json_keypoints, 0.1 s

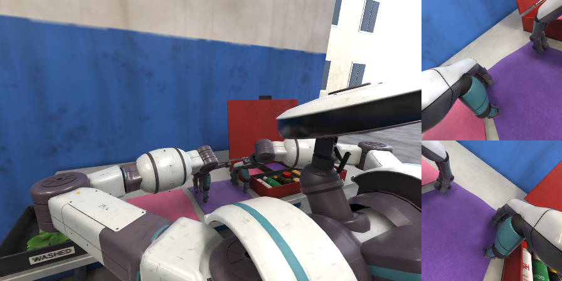R 718 -182 857, 0 4 -100, 100 8 0, 65, tips 22 15 153, 30 101 155, 6 101 155. L 717 27 857, 0 -4 -100, -100 7 -1, 65, tips 21 -15 153, 30 -101 155, 6 -101 155. Base. Camera -59 343 1361, 87 -40 -28, -41 -91 2
{"right": {"points": [717.7, -185.8, 976.6, 675.5, -184.9, 856.5, 760.2, -178.2, 856.8], "thumb": [21.6, 15.3, 153.1], "index": [29.9, 100.7, 154.7], "middle": [5.9, 100.8, 154.6]}, "left": {"points": [716.6, 30.9, 977.3, 674.4, 29.6, 857.2, 759.4, 23.7, 857.7], "thumb": [21.1, -15.1, 153.2], "index": [29.9, -100.5, 154.6], "middle": [6.1, -100.8, 155.0]}, "base": [0.0, 0.0, 0.000]}

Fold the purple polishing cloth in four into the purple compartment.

{"right": {"points": [717.7, -185.8, 974.6, 675.5, -184.9, 854.5, 760.2, -178.2, 854.8], "thumb": [21.5, 15.2, 153.1], "index": [29.9, 101.0, 154.9], "middle": [5.9, 101.5, 154.6]}, "left": {"points": [716.7, 29.9, 975.3, 674.7, 28.6, 855.2, 759.3, 22.7, 855.7], "thumb": [21.2, -15.1, 153.2], "index": [29.8, -100.2, 154.5], "middle": [6.1, -100.8, 154.9]}, "base": [-0.1, 0.1, 0.000]}
